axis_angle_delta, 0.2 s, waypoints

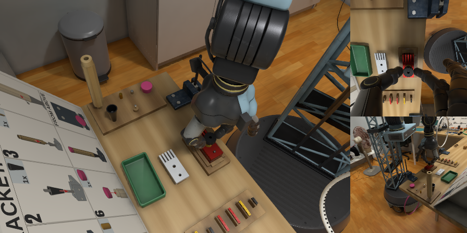R 441 -287 74, 0 0 -100, -90 43 0, 25, tips 0 -26 175, 30 94 176, 0 22 178, -30 95 176. Camera 744 -207 578, -49 -28 -83, -58 81 7

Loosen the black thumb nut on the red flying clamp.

position: 0.0 0.0 0.0; rotation: -0.01 0.00 -1.00 22.6; gripper: 3.3; thumb: 0.0 -0.4 0.0; index: 0.0 0.4 -0.2; middle: 0.0 0.4 0.0; ring: 0.0 0.4 -0.2
